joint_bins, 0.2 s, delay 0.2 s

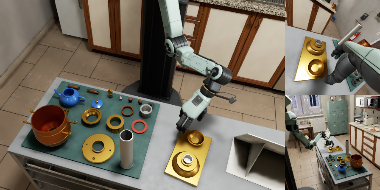R joints -45 27 87 -37 -103 67, 579 332 115, 0 0 -100, 82 -57 0, 84, tips 20 4 149, 31 107 150, 8 106 150, -13 48 80. Torso joints 691. Base. Camera 1274 299 1093, -61 -18 -77, -33 94 4

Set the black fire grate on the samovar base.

135 115 149 140 139 97 114 128 133 128 128 122 128 128 122 128 128 128 128 128 128 128 128
